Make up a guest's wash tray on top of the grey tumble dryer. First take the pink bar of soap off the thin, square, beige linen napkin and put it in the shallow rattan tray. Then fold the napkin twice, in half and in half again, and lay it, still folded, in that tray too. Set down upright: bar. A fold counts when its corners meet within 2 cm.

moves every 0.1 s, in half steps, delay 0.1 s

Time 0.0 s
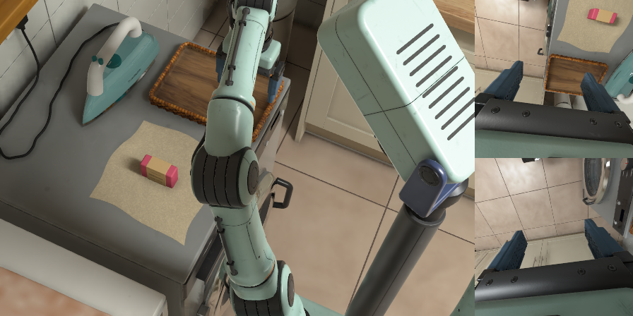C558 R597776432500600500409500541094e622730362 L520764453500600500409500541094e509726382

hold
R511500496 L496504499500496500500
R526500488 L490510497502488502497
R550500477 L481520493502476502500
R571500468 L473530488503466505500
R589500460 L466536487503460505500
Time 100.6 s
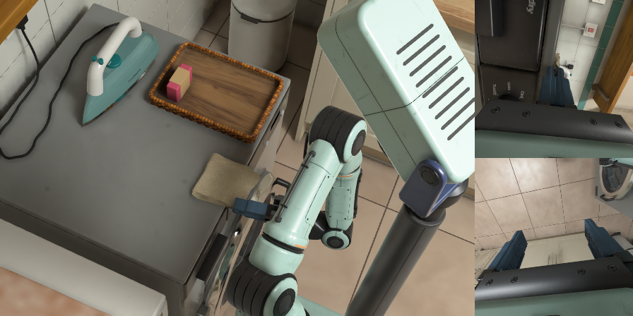C558 R629776417500600500409500541094e635728343 L517839428403500524500400500003e563767429

hold
hold
L496484501497500493500
L493466505496500485500
L491448507495500479500
L490442511495500477500
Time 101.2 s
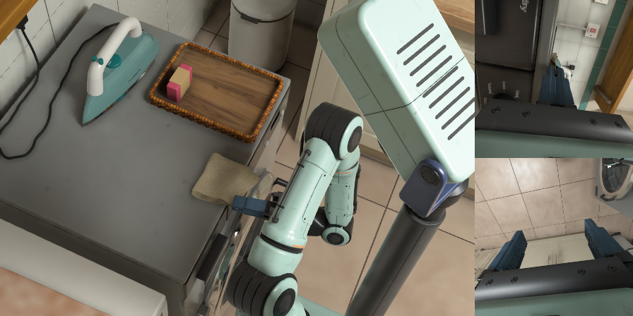C558 R629776417500600500409500541094e635728343 L516834428403507524493400502003e557758426

L492438515493500477500
L493434521493500477500
L495430532493502479500
L498428540493502479500
L499426548493502481500
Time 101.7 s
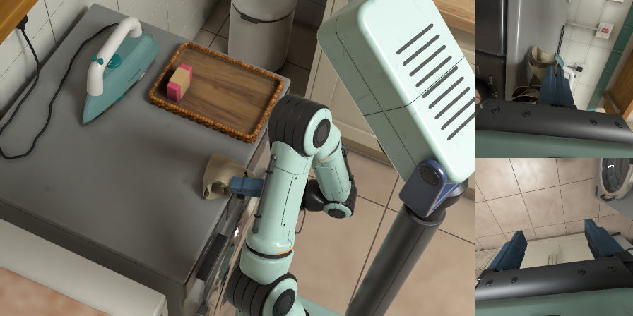C558 R629776417500600500409500541094e635728343 L515821433406524524477403507003e541741416

L498424552492500483500
L498426556494500483500
L499430563494502485500
L498442572496504485500
L494456582496504489500
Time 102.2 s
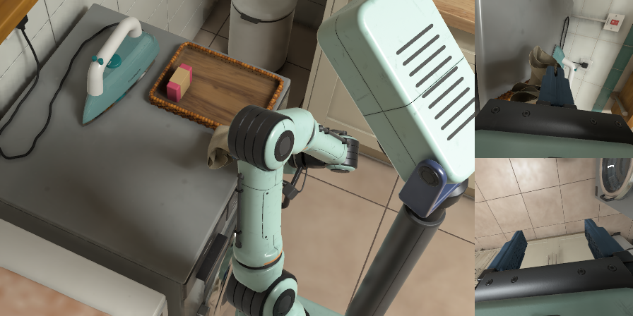C558 R629776417500600500409500541094e635728343 L515805445410538523464407512003e524731403

L490472594499504492500
L489484600499504494500
L489492602501506496500
L489496602501506496500
L489498603503506496500
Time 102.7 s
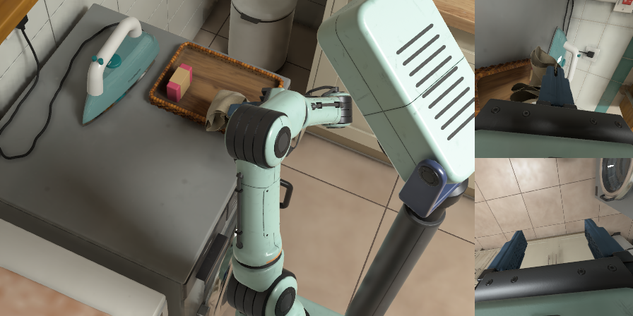C558 R629776417500600500409500541094e635728343 L513800467413543525459410515003e523733406

L489498603503506496500
L489498603501506496500
L489498602501506496500
L489498602501506496500
L489498600503506496500
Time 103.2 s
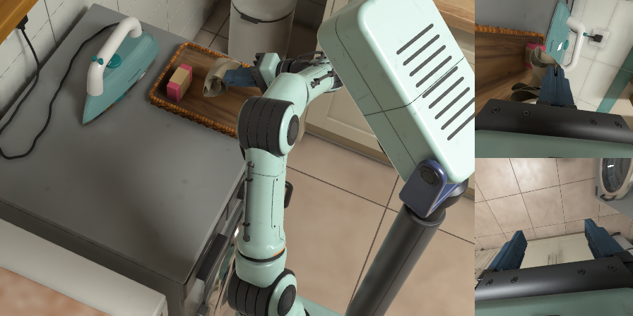C558 R629776417500600500409500541094e635728343 L510799490415546528457411516003e528739415

L492498586503506496500
L494500566
L498500538
hold
L499500504
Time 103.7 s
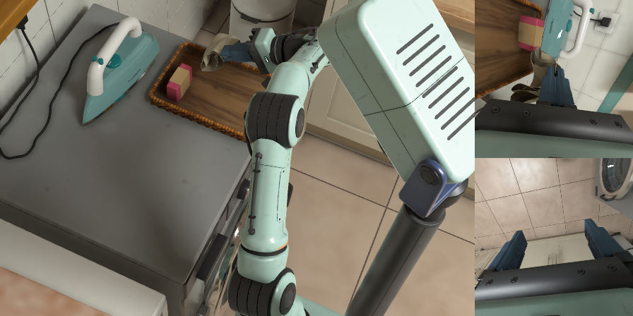C558 R629776417500600500409500541094e635728343 L509798503417547530456412516003e531744421

hold
hold
L495520495499502496500
L491538491497502493500
L486554486495502491500
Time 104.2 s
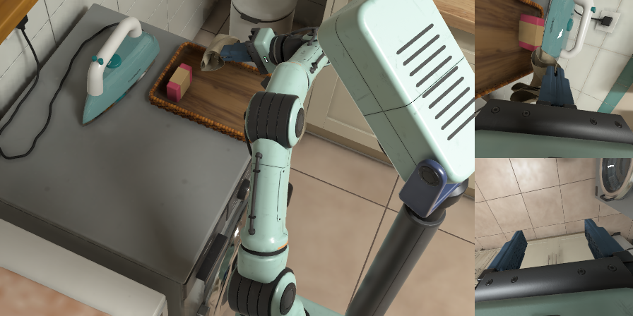C558 R629776417500600500409500541094e635728343 L508801502418548531455412517003e530744421

L488558486496502489500
L492560489497502490500
L496558489497502490500
L500552488497500492500
L502546486497500493500
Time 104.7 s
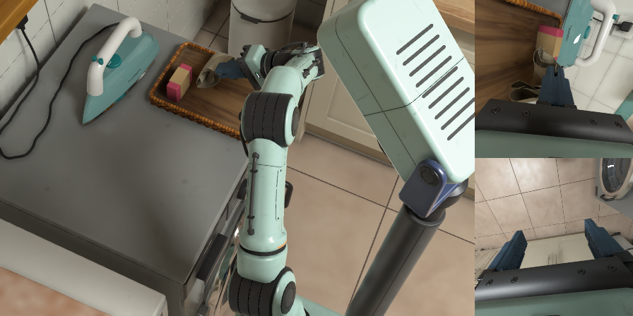C558 R629776417500600500409500541094e635728343 L506813500422554531450416519003e528744421

L505540482497500495500
L507536481499500496500
L505532477
L507530477
L507530477498500498500
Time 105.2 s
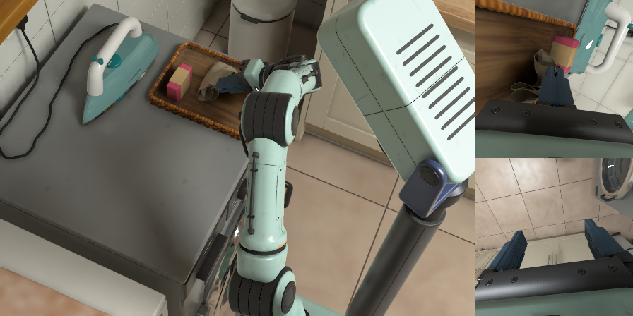C558 R629776417500600500409500541094e635728343 L507821496423557530447418520003e528745422

L510530475
L510528475498500498500
L512528475498500498500
L512526475499500496500
L511524477
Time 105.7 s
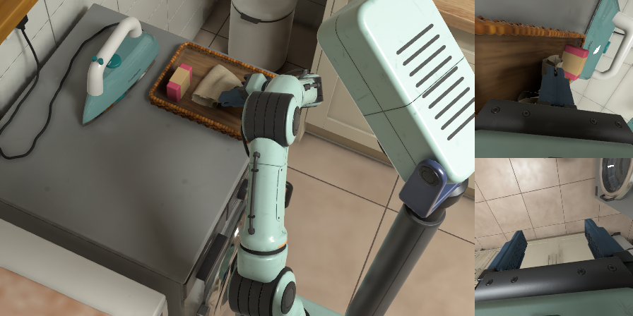C558 R629776417500600500409500541094e635728343 L510828490424558529446419521003e529745422

L508514485
hold
hold
hold
L505512493498504498500
L510522487499506496500e492500501
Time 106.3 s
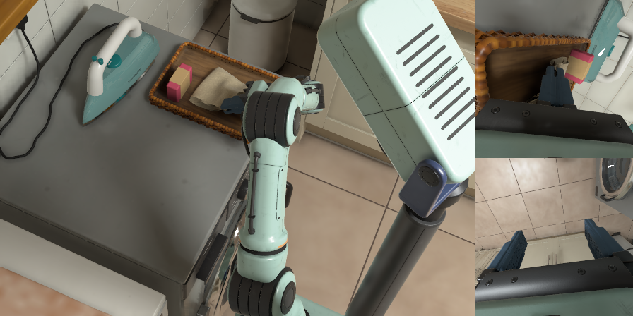C558 R629776417500600500409500541094e635728343 L511830488425559529445419521003e529745422

L515530482499508496500
L513528482499508496500
L508520487
hold
L502502498498500498500
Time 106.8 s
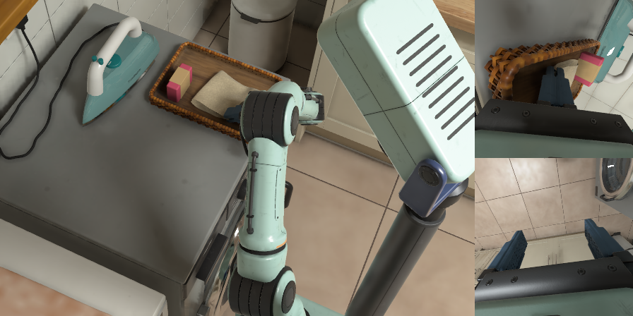C558 R629776417500600500409500541094e635727343 L513835485428561532444421525003e528745422

hold
hold
hold
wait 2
L496496501500500500515
L496490501
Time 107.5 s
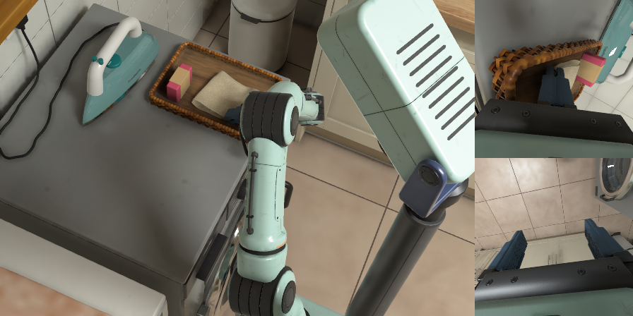C558 R629776417500600500409500541094e635727343 L513835485428562532444422526003e528745422

L507482497
L522474491
L534464487
L537454485500500498507
L530432486497500493500
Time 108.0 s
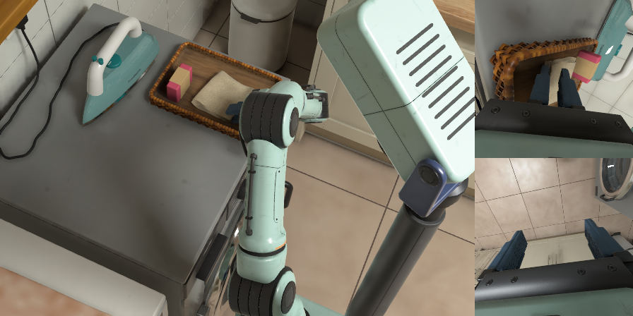C558 R629776417500600500409500541094e635727343 L516831484428562532443422526018e528743419

L526410490494500485523
L522394491491500480500
L520394491491500478512
L515414492492500483500
L511440496494500487500
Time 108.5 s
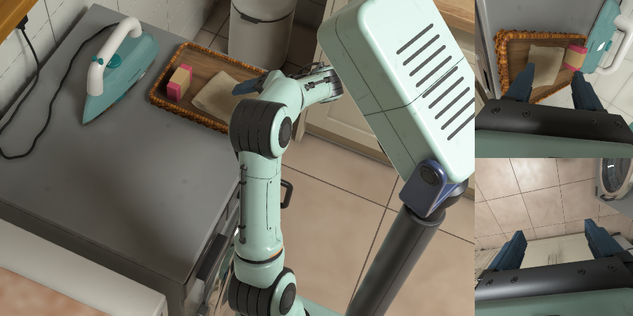C558 R629776417500600500409500541094e635727343 L522810481436572529435430529060e522734407

L506470499
hold
L502498500
hold
hold
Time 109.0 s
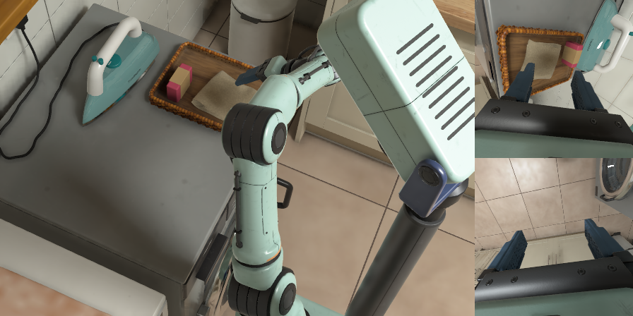C558 R629776417500600500409500541094e635727343 L523804481440575527432434531060e521733406

hold
hold
hold
hold
hold
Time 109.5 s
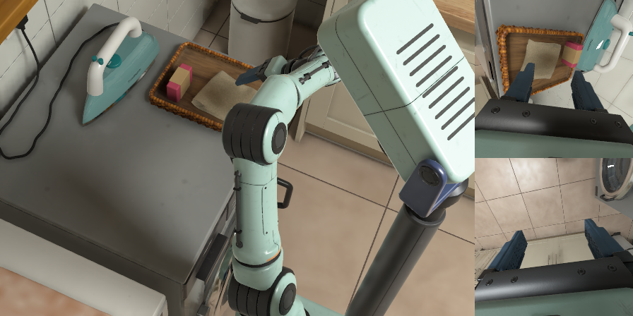C558 R629776417500600500409500541094e635727343 L523804481439575527432434531060e521733406

hold
hold
hold
hold
hold
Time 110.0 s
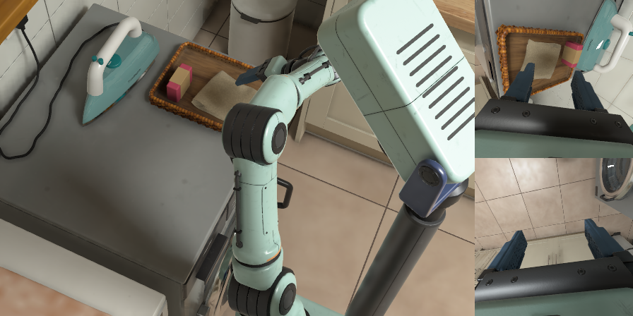C558 R629776417500600500409500541094e635727343 L523804481439575527432434531060e521733406

done
